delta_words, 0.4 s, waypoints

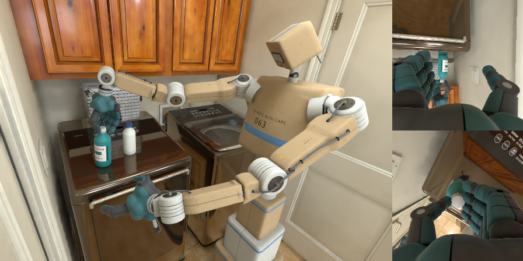R -445 420 915, -21 98 6, 35 2 94, 25, tips 0 -28 180, 43 23 183, 14 23 183, -14 23 183, -43 23 183. L -229 561 582, -72 43 55, -61 0 -79, 127, tips 0 79 180, 43 -75 184, 14 -75 184, -14 -75 184, -43 -75 184. Camera 648, 3 41 91, 100 -7 0

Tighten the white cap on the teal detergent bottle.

R right 1 up 2 near 1 tipaway 0 close 15t500520492i500492497m500491498r500492498l500492497 L right 0 open 1t500501500i500500500m500500500r500500500l500500500
